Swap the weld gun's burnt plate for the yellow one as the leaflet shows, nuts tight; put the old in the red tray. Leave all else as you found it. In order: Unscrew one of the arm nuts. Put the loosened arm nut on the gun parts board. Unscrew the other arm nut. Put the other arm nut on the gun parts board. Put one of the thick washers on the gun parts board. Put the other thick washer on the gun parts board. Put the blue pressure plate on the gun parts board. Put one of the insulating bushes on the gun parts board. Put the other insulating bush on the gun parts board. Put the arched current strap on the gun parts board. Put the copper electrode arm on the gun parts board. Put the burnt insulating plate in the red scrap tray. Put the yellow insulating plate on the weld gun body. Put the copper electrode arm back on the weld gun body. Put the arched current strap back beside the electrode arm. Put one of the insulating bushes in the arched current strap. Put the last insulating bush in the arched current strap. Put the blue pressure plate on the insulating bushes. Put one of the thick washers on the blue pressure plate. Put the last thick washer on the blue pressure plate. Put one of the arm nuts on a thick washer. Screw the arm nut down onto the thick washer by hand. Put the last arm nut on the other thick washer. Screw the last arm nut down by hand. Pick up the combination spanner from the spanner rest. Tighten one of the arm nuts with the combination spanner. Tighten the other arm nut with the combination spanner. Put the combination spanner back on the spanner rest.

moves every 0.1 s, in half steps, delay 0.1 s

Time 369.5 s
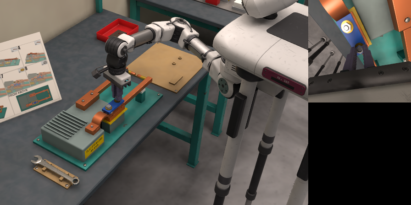C539 R477766577500600500433500574016e535725644

R500500500500618500500
R500500500500622500500
R500500500500622500500
R500500500500622498500
R498500500500622498500
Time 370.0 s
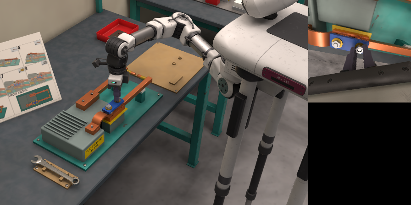C539 R477766577500600500522500598016e537719644

R498500500500622500500
R498500500500624500500
R498500500500624500500
R498500500500622500500
R498500500500622500500
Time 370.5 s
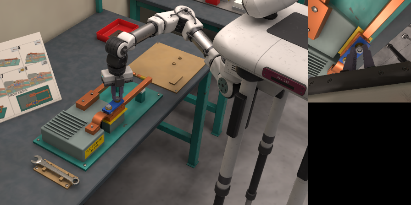C539 R477766577500600500597500525016e539711643

R498500500500622500500
R498500500500622498500e501488496
R498500500500622498500e498500499
R498500500500622500500e496508501
R498500500500624500500e498504500
